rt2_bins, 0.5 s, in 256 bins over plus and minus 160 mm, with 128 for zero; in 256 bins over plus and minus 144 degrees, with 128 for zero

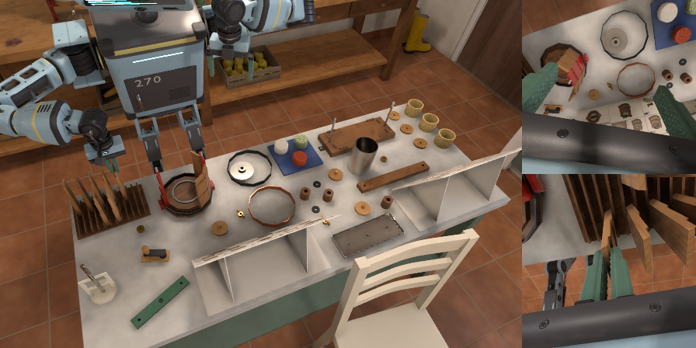R 371 -245 164, 0 0 -100, 5 -100 0, 6. L 362 186 429, 0 0 -100, 49 87 0, 110. Base. Camera 1258 -109 1094, -57 26 -78, 39 92 3

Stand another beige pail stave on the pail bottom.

0 129 141 180 128 128 120 255 128 128 128 128 128 128 0 128 128 128
